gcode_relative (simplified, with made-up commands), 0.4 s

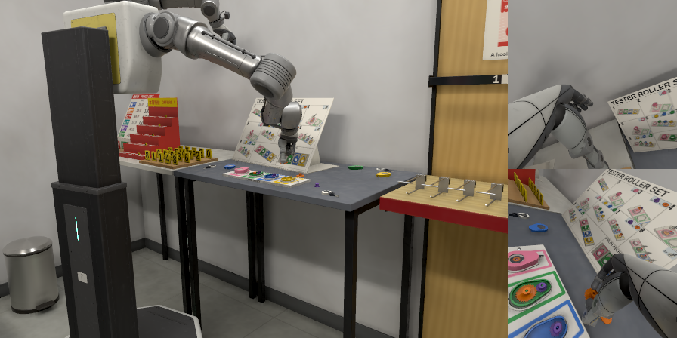R 467 -422 907, -4 11 -99, 94 35 1, 10, tips 17 33 123, 18 70 124, 7 48 68, -11 47 61. L 675 -41 1347, 0 0 -100, -100 0 0, 104, tips 9 10 133, 25 -112 135, 7 -113 135, -11 -113 131. Base. Camera -953 -1142 1196, 84 51 -19, 51 -86 -3

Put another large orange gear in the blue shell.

T1 G91 G1 X-73.7 Y8.1 Z-11.3 A-0.3 B0.0 C5.0 S0.0
T2 G91 G1 X-0.5 Y0.0 Z0.2
